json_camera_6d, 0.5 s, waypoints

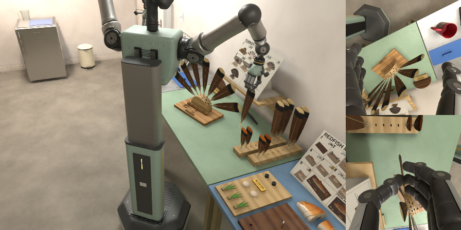R 462 -156 1608, -10 88 47, -89 12 -43, 0, tips 0 -8 145, 23 8 146, 0 8 147, -23 8 146. L -169 -593 1932, -1 84 54, 15 -53 83, 126, tips 0 76 145, 23 -74 147, 0 -74 147, -23 -74 147. Base. Camera 1120, 1 -84 -54
{"right": {"position": [0.462, -0.156, 1.608], "rotation": [0.437, 0.462, -0.772, -0.894, 0.125, -0.431], "gripper": 0.000, "thumb": [0.000, -0.008, 0.145], "index": [0.023, 0.008, 0.146], "middle": [0.000, 0.008, 0.147], "ring": [-0.023, 0.008, 0.146]}, "left": {"position": [-0.169, -0.593, 1.932], "rotation": [-0.988, -0.094, 0.123, 0.154, -0.532, 0.832], "gripper": 0.126, "thumb": [0.000, 0.076, 0.145], "index": [0.023, -0.074, 0.147], "middle": [0.000, -0.074, 0.147], "ring": [-0.023, -0.074, 0.147]}, "base": [0.000, 0.000, 0.000]}

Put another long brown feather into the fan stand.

{"right": {"position": [0.396, -0.198, 1.667], "rotation": [0.556, 0.677, -0.482, -0.780, 0.226, -0.583], "gripper": 0.000, "thumb": [0.000, 0.000, 0.141], "index": [0.023, 0.004, 0.144], "middle": [0.000, 0.004, 0.145], "ring": [-0.023, 0.005, 0.145]}, "left": {"position": [-0.169, -0.593, 1.932], "rotation": [-0.988, -0.094, 0.122, 0.154, -0.532, 0.833], "gripper": 0.126, "thumb": [0.000, 0.076, 0.145], "index": [0.023, -0.074, 0.147], "middle": [0.000, -0.074, 0.147], "ring": [-0.023, -0.074, 0.147]}, "base": [0.000, 0.000, 0.000]}
